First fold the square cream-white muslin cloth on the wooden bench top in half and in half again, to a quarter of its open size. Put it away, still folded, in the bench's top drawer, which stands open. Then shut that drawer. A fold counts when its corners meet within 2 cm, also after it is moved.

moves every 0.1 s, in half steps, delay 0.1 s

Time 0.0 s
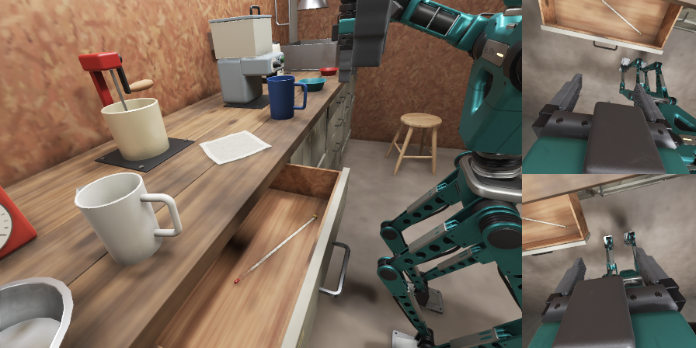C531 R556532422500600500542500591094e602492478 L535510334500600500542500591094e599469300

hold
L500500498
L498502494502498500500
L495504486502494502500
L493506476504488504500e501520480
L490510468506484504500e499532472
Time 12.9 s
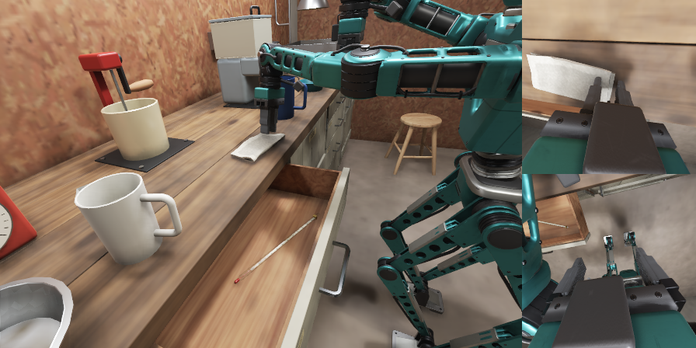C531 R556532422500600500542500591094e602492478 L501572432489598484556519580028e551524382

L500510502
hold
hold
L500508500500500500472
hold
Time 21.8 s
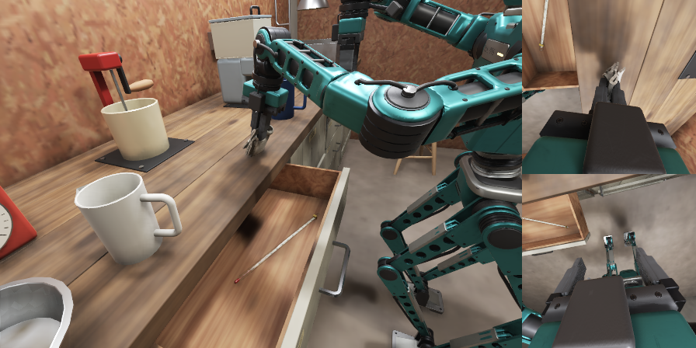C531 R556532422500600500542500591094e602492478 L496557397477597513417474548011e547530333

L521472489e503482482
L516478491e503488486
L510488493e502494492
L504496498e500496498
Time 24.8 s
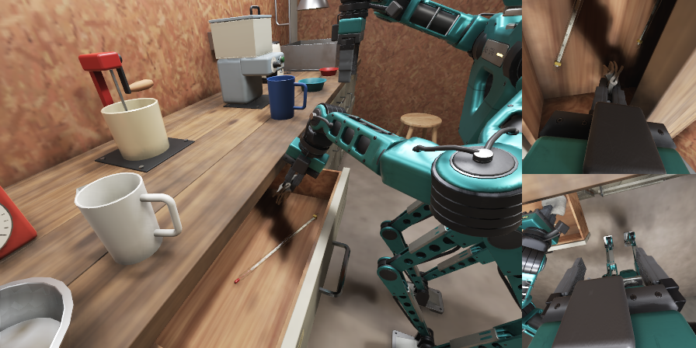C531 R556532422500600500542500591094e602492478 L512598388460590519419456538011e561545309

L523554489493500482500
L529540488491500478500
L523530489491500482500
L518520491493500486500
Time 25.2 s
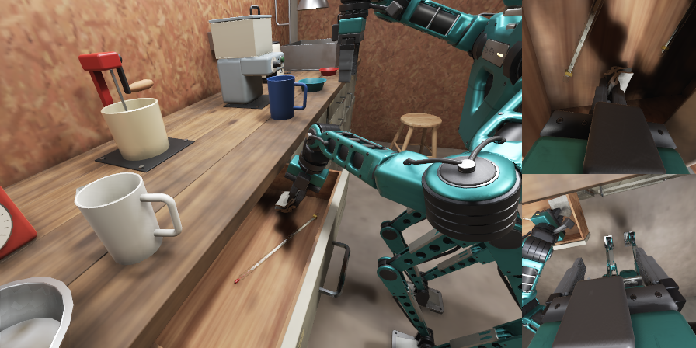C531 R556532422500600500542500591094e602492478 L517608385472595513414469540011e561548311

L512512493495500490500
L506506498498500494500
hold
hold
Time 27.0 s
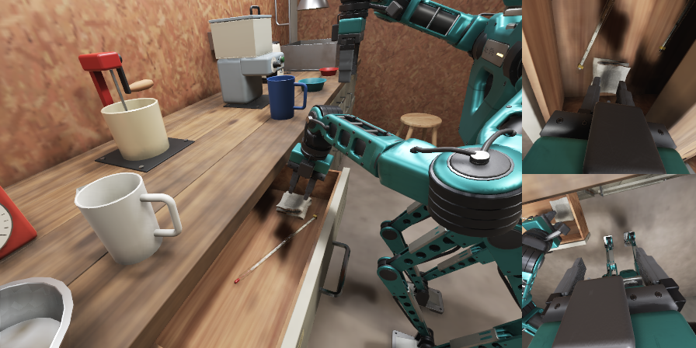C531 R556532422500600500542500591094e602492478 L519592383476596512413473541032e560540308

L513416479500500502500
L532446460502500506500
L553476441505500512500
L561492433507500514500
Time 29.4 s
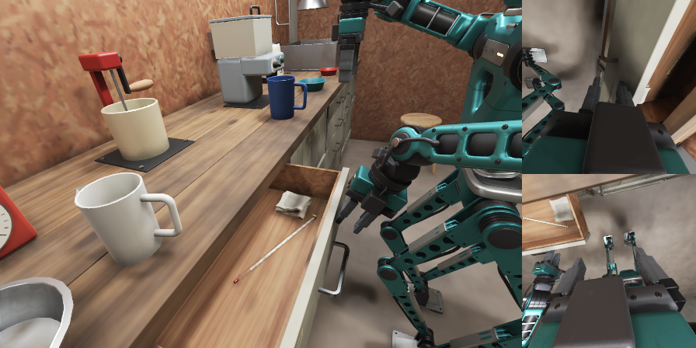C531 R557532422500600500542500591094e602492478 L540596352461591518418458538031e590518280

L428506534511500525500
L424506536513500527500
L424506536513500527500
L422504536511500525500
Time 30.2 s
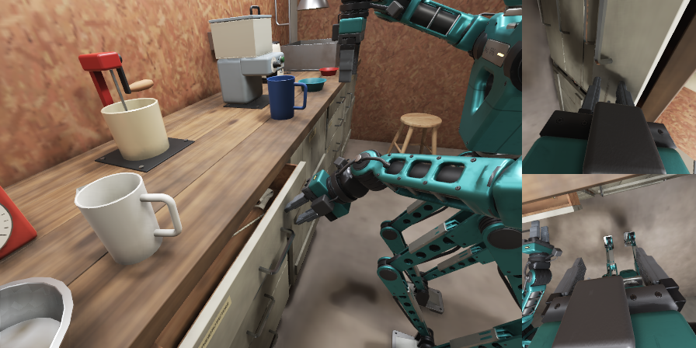C531 R556532422500600500542500591094e602492478 L510598365434568530438427528031e577533288

L441500527
L451500523
L465498516
L475498513
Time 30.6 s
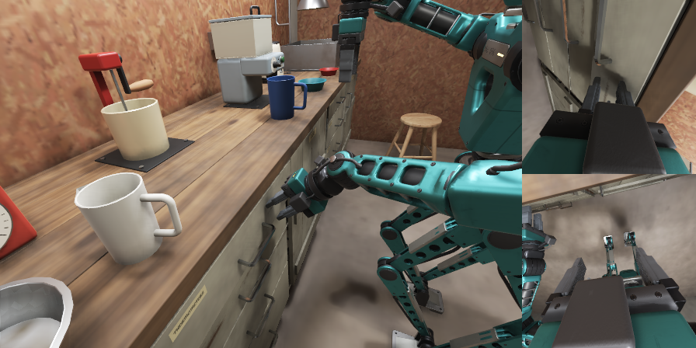C531 R556532422500600500542500591094e602492478 L500598370433567531439426528031e572537293

L484498509
hold
hold
L492500504
hold
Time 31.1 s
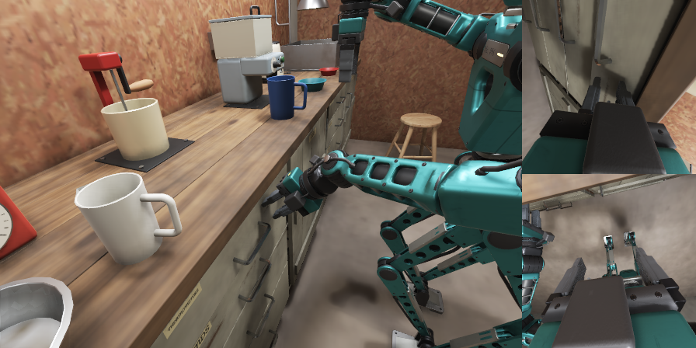C531 R556532422500600500542500591094e602492478 L499598370433567531439426528031e572537294

L490500505
L488500507
L488500507
L488500507
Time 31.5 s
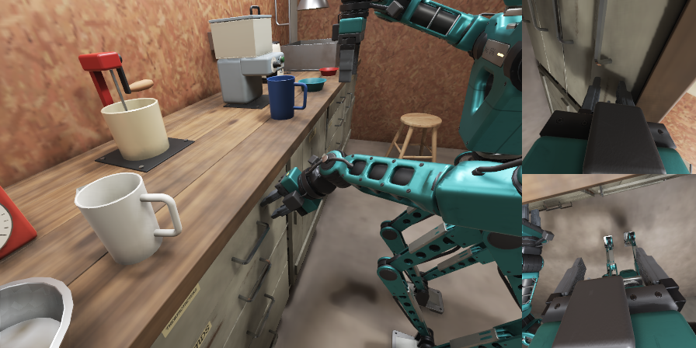C531 R556532422500600500542500591094e602492478 L498598371433567531439426528031e571538294

L488500507
L488500507
L488498507
L488500507
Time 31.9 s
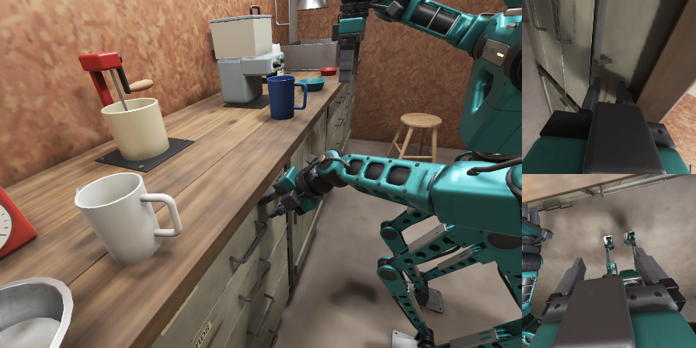C531 R556532422500600500542500591094e602492478 L497598371433567531439426528031e570538295

L486500507
L498500500
hold
L498500502
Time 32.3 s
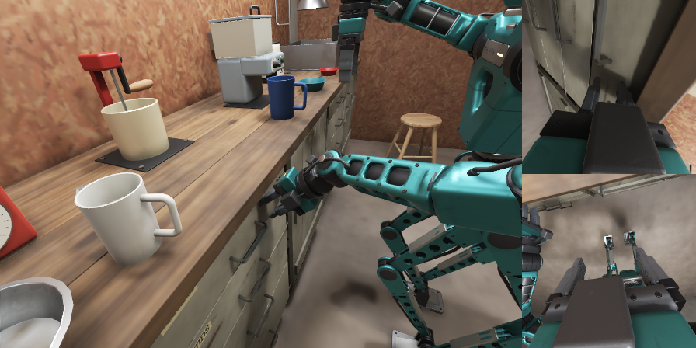C531 R556532422500600500542500591094e602492478 L497598371433567531439426528032e571538295

hold
hold
hold
L510500497
L522498493
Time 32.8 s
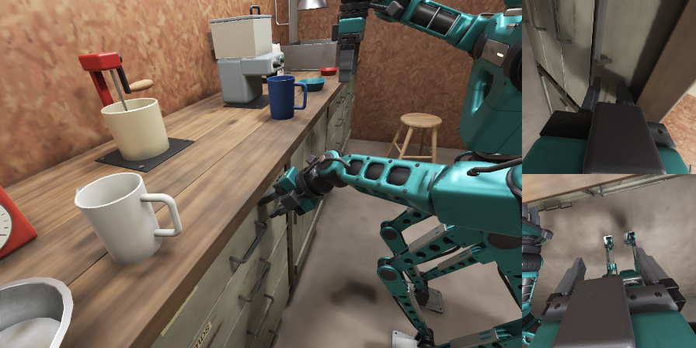C531 R556532422500600500542500591094e602492478 L498598371433567531439426528032e571538294

L533498484
L537500482
L525500489
hold
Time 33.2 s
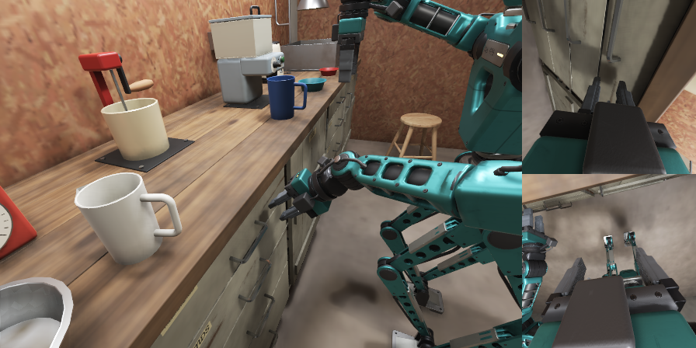C531 R556532422500600500542500591094e602492478 L504598368433567531439426528032e575535291

hold
hold
L514498493500500500540
L531492486500500500540
L547484480500500500540
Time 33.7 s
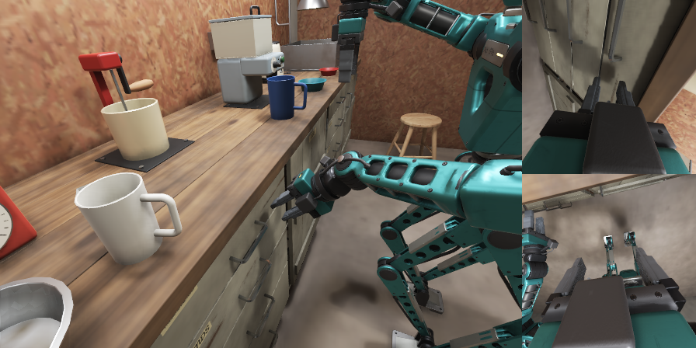C531 R556532422500600500542500591094e602492478 L507598367433567531439426528036e577533289

L557476475500500500540
L559464473500500500540
L555456475500500500535
L547458480
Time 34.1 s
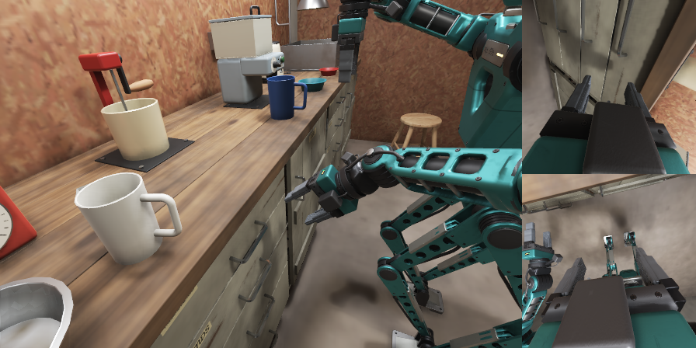C531 R556532422500600500542500591094e602492478 L519591361432567531439426528072e586523282

L537466484
L527474489
L520482493
L510492495
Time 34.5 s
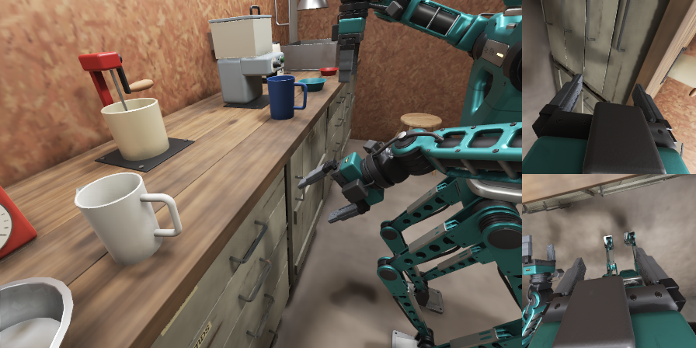C531 R556532422500600500542500591094e602492478 L526584358432567531439426528094e592516280

L502498498
hold
hold
hold
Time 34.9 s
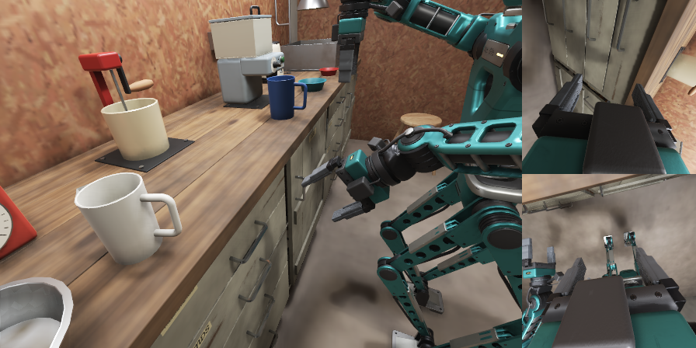C531 R556532422500600500542500591094e602492478 L527583357433567531439426528094e592515280

hold
hold
hold
hold
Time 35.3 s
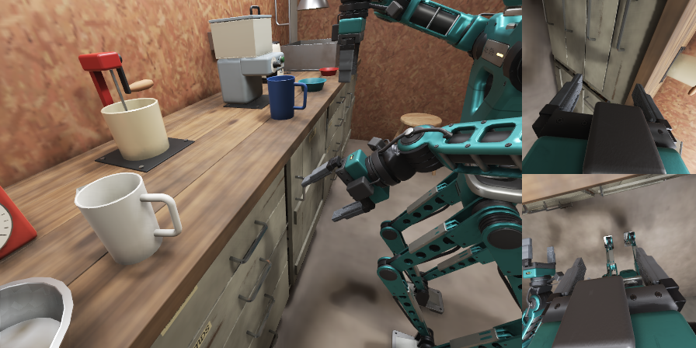C531 R556532422500600500542500591094e602492478 L527583357433567531439426528094e592515280

hold
hold
hold
hold
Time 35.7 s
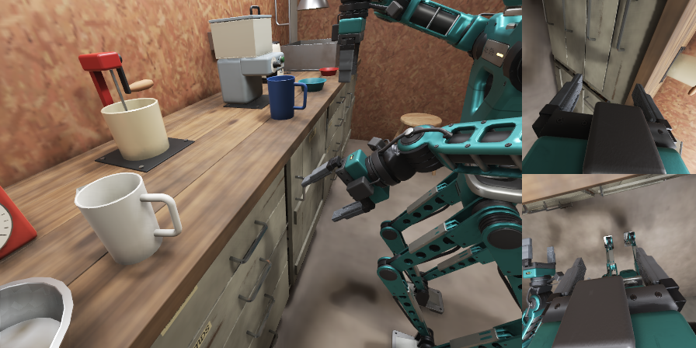C531 R556532422500600500542500591094e602492478 L527583357433567531439426528094e592515280

done
